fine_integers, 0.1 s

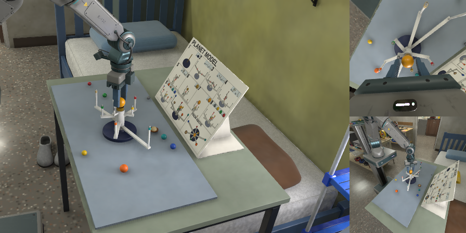R 566 -9 150, 0 0 -100, 62 79 0, 44. Base. Camera 327 -1138 865, 31 77 -56, 95 -31 9
56609,-857,14960,-10282,-29648,-2,4443,0,0,0

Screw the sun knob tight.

56616,-852,14949,-2668,-31266,13,4443,3,0,4
